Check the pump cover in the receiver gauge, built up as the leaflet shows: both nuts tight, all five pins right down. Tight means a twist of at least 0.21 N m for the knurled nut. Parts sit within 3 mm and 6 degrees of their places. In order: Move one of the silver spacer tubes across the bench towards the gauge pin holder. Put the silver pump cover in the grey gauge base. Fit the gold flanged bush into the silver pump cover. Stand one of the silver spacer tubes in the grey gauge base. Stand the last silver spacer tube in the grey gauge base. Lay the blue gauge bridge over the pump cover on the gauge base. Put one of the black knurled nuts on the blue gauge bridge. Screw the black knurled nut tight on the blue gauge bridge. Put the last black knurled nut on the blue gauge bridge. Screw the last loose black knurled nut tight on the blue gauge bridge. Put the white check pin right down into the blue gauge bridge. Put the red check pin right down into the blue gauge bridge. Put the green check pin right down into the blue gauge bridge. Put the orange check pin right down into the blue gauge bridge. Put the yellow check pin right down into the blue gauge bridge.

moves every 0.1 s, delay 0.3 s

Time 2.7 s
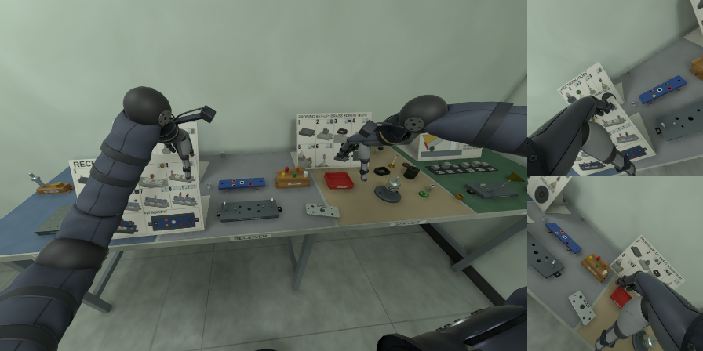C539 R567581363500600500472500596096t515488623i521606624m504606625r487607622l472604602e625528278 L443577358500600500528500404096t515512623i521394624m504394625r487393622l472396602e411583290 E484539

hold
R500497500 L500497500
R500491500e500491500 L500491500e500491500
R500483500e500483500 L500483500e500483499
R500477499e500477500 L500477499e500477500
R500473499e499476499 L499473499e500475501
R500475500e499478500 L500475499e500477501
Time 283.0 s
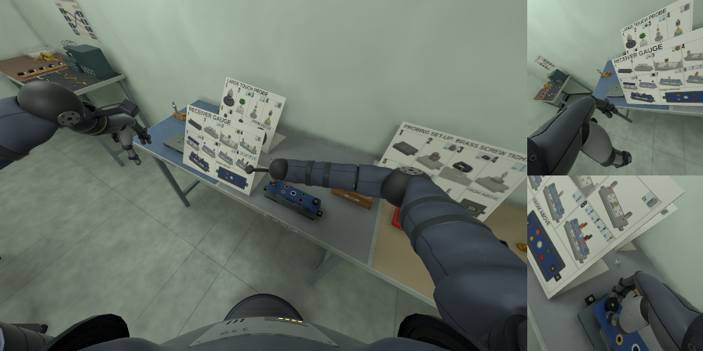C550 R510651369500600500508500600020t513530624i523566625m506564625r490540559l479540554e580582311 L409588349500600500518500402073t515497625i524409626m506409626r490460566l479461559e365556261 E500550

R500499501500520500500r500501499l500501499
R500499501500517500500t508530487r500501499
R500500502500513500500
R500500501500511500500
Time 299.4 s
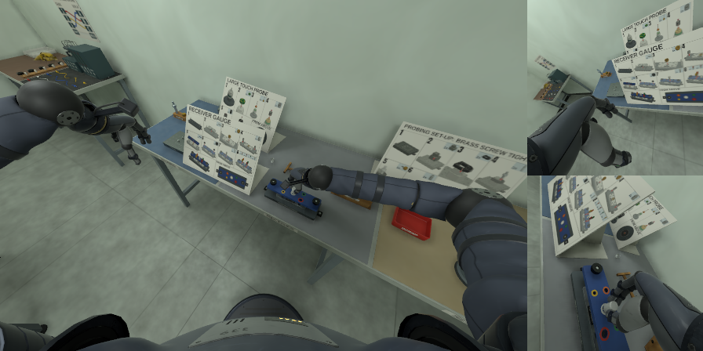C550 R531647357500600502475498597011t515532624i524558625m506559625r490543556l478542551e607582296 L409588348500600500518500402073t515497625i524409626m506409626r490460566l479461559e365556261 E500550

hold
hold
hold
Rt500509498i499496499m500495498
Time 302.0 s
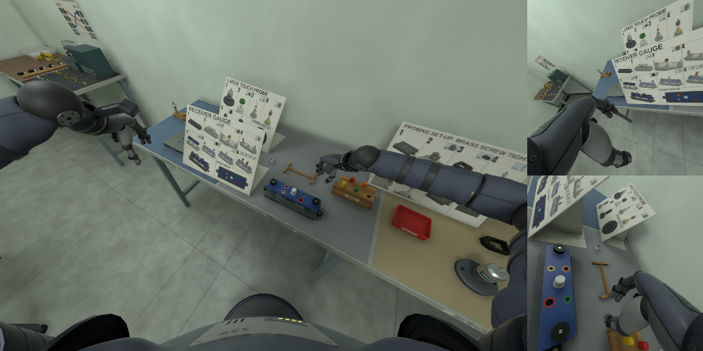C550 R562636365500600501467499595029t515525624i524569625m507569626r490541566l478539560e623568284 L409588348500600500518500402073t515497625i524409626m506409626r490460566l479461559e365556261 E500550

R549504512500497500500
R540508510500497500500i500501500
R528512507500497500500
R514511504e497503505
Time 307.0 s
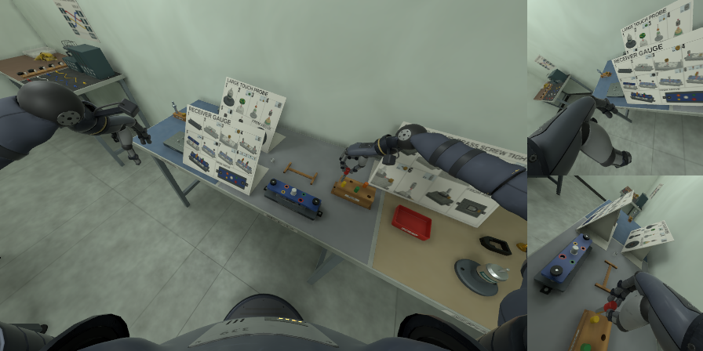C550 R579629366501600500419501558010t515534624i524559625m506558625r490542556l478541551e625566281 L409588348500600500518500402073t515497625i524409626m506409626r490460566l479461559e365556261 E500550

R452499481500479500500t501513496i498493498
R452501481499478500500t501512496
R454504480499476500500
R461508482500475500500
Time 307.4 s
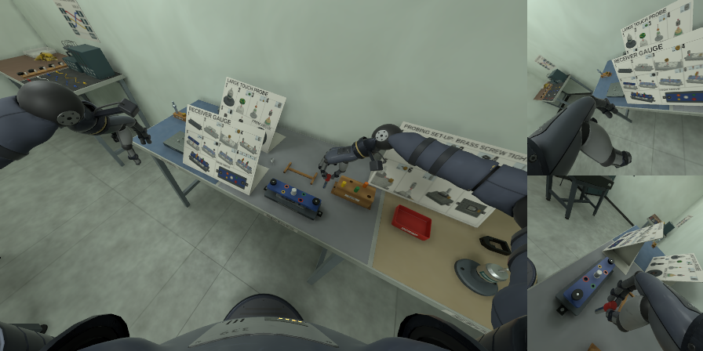C550 R556628357501600500404501526010t515534624i524559625m507558625r490543556l478542551e621568287 L409588348500600500518500402073t515497625i524409626m506409626r490460566l479461559e365556261 E500550

R472511487500475501500e480506519
R483511493500479501500e483505515
R492509497500485500500t501513496
R497507498499491500500
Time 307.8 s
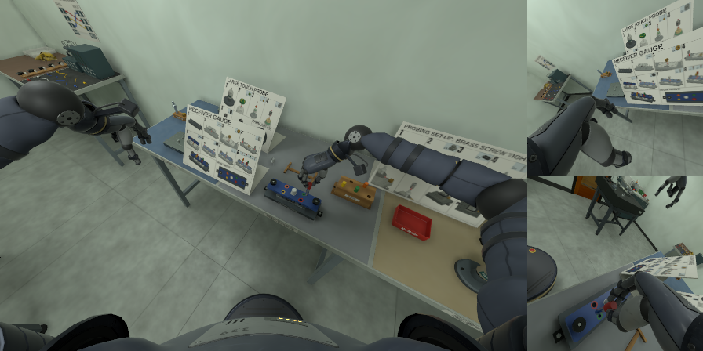C550 R541631350501600500400501494010t515533624i524559625m507558625r490543556l478542551e615571293 L409588349500600500518500402073t515497625i524409626m506409626r490460566l479461559e365556261 E500550

hold
hold
hold
R500500500
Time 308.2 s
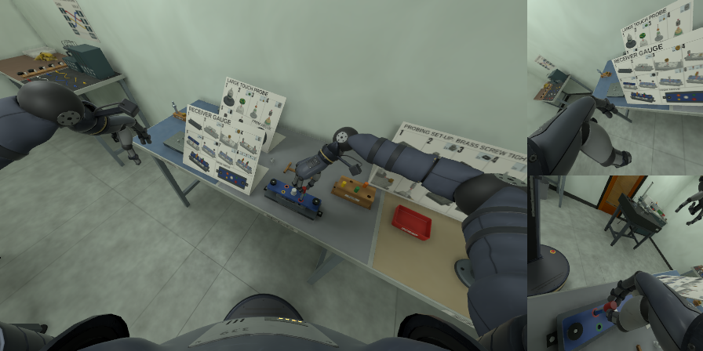C550 R537634348501600500403500475010t515534624i524559625m507558625r490543556l478542551e609573298 L409588348500600500518500402073t515497625i524409626m506409626r490460566l479461559e365556261 E500550

hold
hold
R500502501
R500504501500500501500
R500503501
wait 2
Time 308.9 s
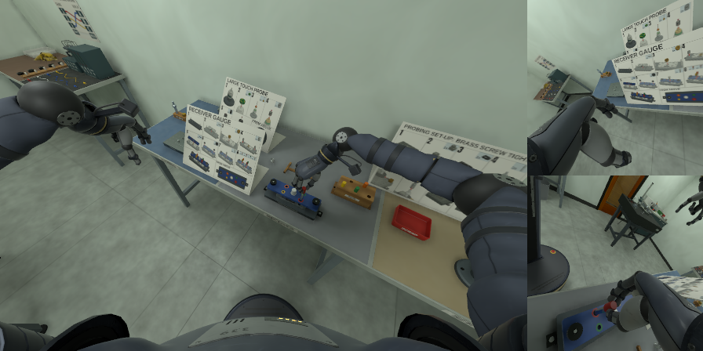C550 R537635349500600500403500475010t515534624i524559625m507558625r490543556l478542551e608574298 L409588349500600500518500402073t515497625i524409626m506409626r490460566l479461559e365556261 E500550

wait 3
R500500499
R500501499
R500502499
R500502500
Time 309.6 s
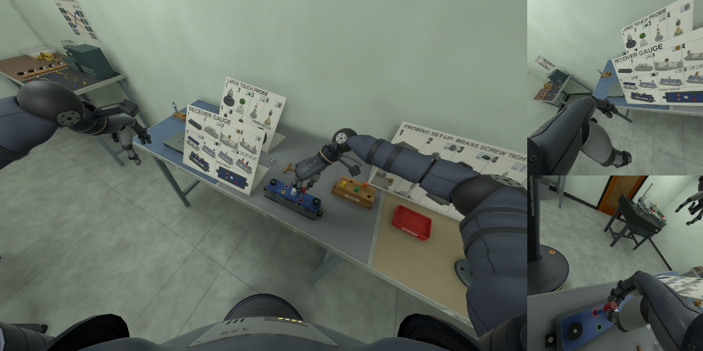C550 R537636349500600500403500475010t515534624i524559625m507558625r490543556l478542551e608574298 L409588348500600500518500402073t515497625i524409626m506409626r490460566l479461559e365556261 E500550

R500502500
R500502500
R500503500
R500504500
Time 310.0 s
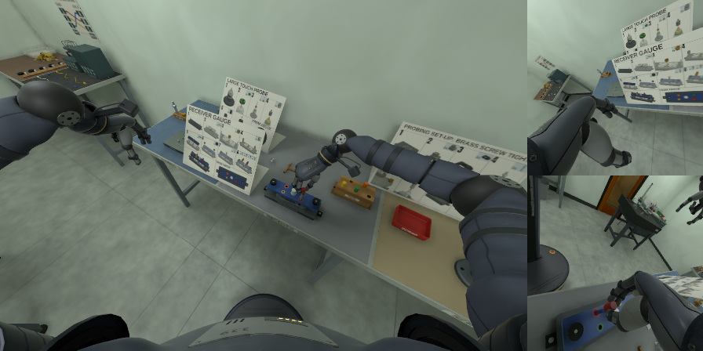C550 R537637349500600500403500475010t515534624i524559625m507558625r490543556l478542551e608574298 L409588349500600500518500402073t515497625i524409626m506409626r490460566l479461559e365556261 E500550

R500505500
R500505500
R501505500
R501505500
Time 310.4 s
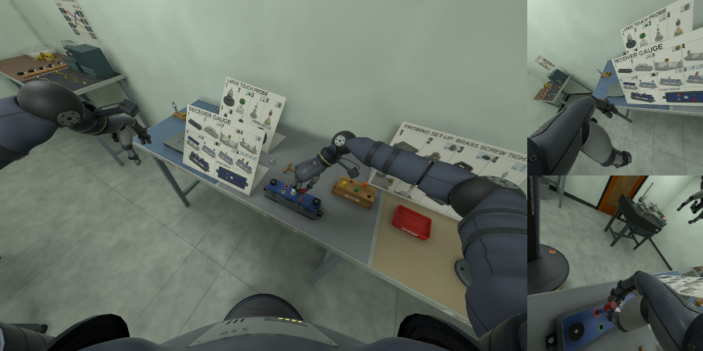C550 R537638349500600500403500475010t515534624i524559625m507558625r490543556l478542551e608575298 L409588349500600500518500402073t515497625i524409626m506409626r490460566l479461559e365556261 E500550

R500505500
R500505500
R500505499
R500505499
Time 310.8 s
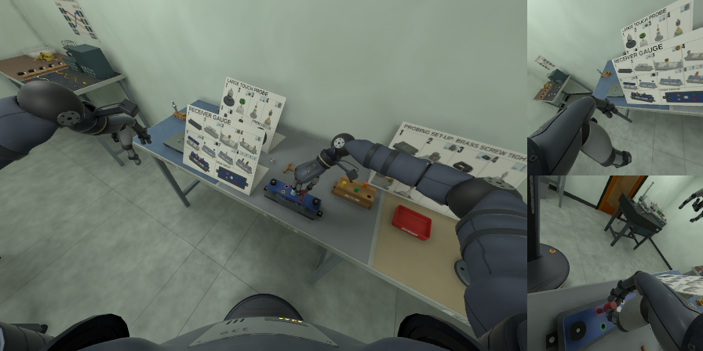C550 R537640349500600500403500475010t515534624i524559625m507558625r490543556l478542551e607576298 L409588348500600500518500402073t515497625i524409626m506409626r490460566l479461559e365556261 E500550

R500505500
R500505500
R500505500
R500505500
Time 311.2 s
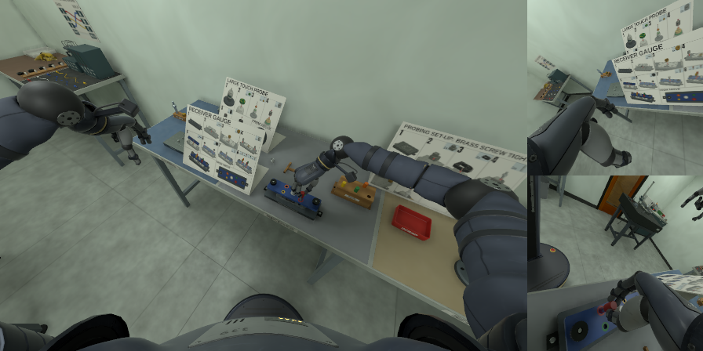C550 R537643349500600500403500475010t515534624i524559625m507558625r490543556l478542551e607577298 L409588348500600500518500402073t515497625i524409626m506409626r490460566l479461559e365556261 E500550

R500505500
R500505500
R500505500
R500505500
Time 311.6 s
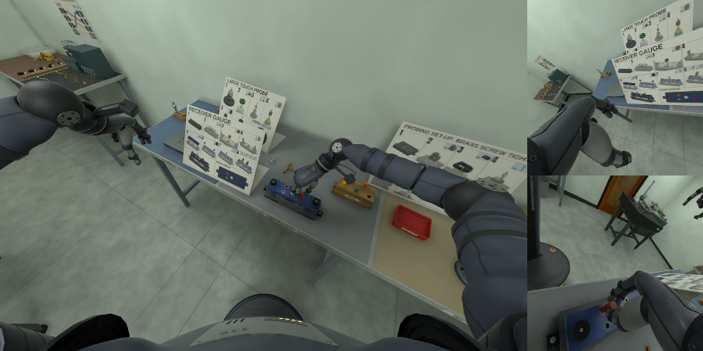C550 R537645349500600500403500475010t515534624i524559625m507558625r490543556l478542551e606578298 L409588348500600500518500402073t515497625i524409626m506409626r490460566l479461559e365556261 E500550

R500505500
R500505500
R500505500
R500504500
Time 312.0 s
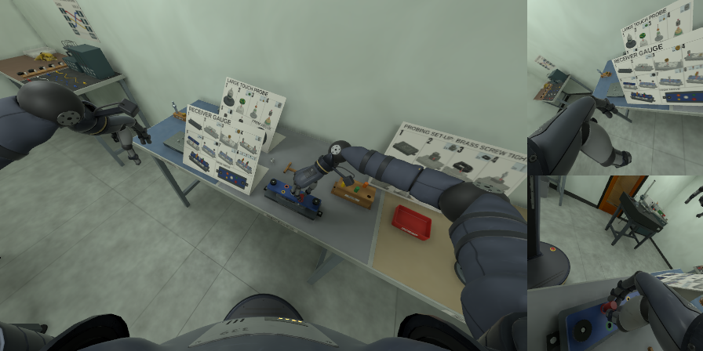C550 R537647349500600500403500475010t515534624i524559625m507558625r490543556l478542551e606579298 L409588348500600500518500402073t515497625i524409626m506409626r490460566l479461559e365556261 E500550

Rt501512497i499494498m499494498
hold
hold
R500500500t501506498i500497499m500497499
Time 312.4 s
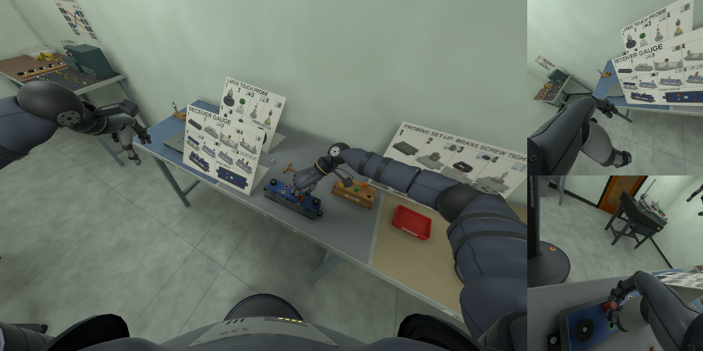C550 R537649349500600500403500475010t515534624i524559625m507558625r490543556l478542551e605581298 L409588349500600500518500402073t515497625i524409626m506409626r490460566l479461559e365556261 E500550

Rt500500499i499500500m501500500
Rt500498500i500502500m501502500
Rt500498500i500503500m500503500
Rt500497500i500504500m500504500
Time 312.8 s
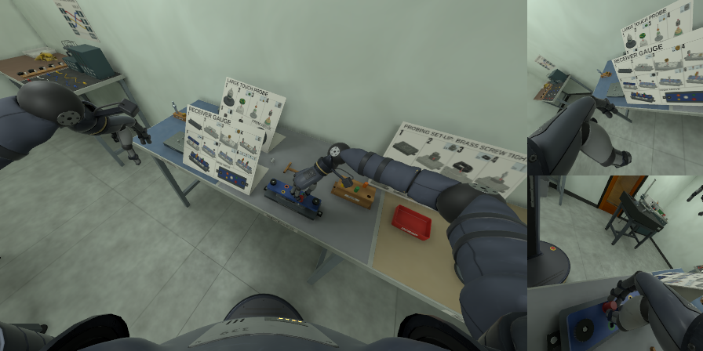C550 R537649349500600500403500475011t515533624i524559625m506558625r490543556l478542551e605581298 L409588349500600500518500402073t515497625i524409626m506409626r490460566l479461559e365556261 E500550

Rt500495500i500505500m500507500r500499502l500499501
Rt500496500i500504500r500496504l501497503
Rt500498500r500499505l501498505
Rr500499503
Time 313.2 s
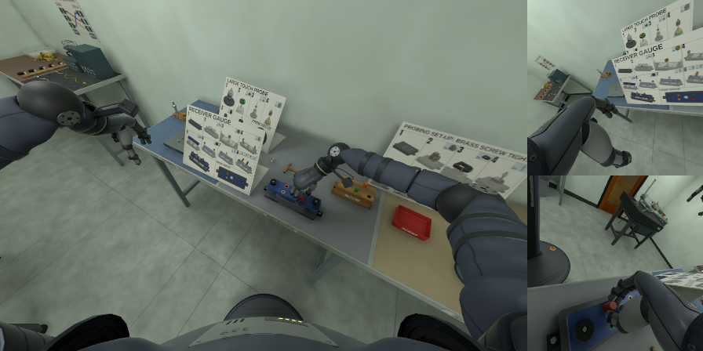C550 R537649349500600500403500475020t515529624i524564625m507563625r490543556l478541551e605581298 L409588349500600500518500402073t515497625i524409626m506409626r490460566l479461559e365556261 E500550

Rr500500506l500500502
R500492500l500500502
R500477500r500499504e505486502
R502469501500506500500i500501500m500501500r500500502l500500502
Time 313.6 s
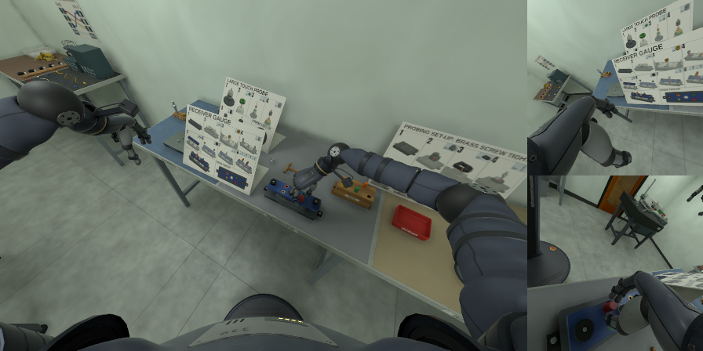C550 R537649349500600500403500475025t515527624i524566625m507566625r490541561l479539556e605581298 L409588349500600500518500402073t515497625i524409626m506409626r490460566l479461559e365556261 E500550

R507473501500516500500l500500502
R517482502500524500500t500499500
R529488504500528500500l500500502
R540493506500528500500
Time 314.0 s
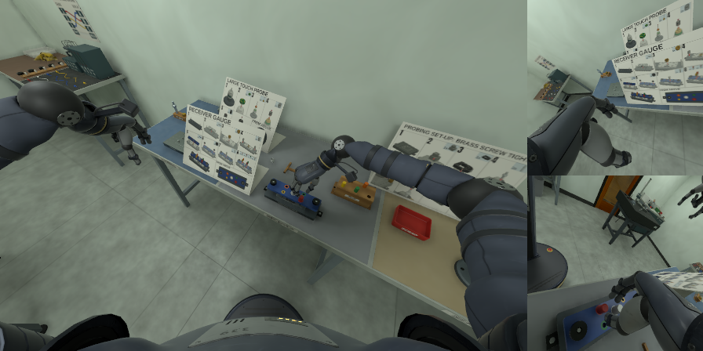C550 R539639349500600500401500485025t515527624i524567625m507567625r490540566l478539558e610575296 L409588348501600500518500402073t515497625i524409626m506409626r490460566l479461559e365556261 E500550

R547497508500526500500
R551499509500524500500i500501500e522490473
R552498509500522500500e519489475
R551498509500522500500t500499500m499501500e516491477
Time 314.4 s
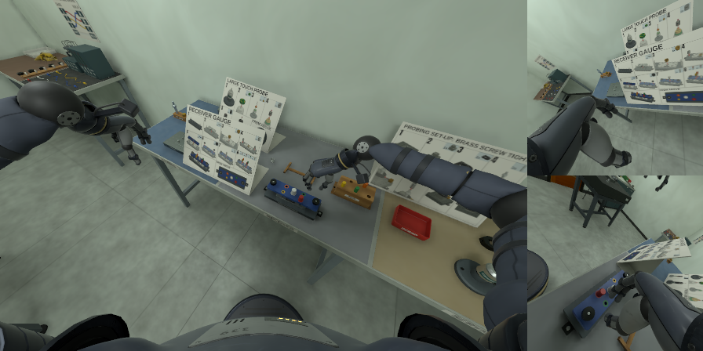C550 R551636351500600500402500521026t515526624i524567625m507567625r490540566l478539560e619572288 L409588349500600500518500402073t515497625i524409626m506409626r490460566l479461559e365556261 E500550

R551500508500522500500e513494479
R551502508500523500500m500501500e511494481
R551504510500525500500e509494483
R545506509500526499500i500501500m500501500
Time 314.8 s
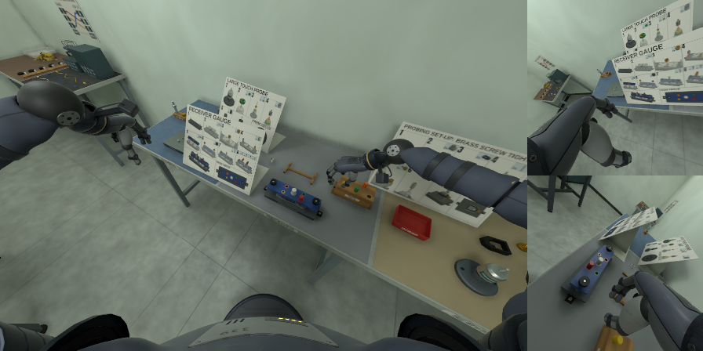C550 R573635355500600500415500552027t515526624i524568625m506568626r490540566l478539560e627568277 L409588348500600500518500402073t515497625i524409626m506409626r490460566l479461559e365556261 E500550

R534509506500526499500
R520510504501523499500
R509509502501518500500
R503506501500511500500
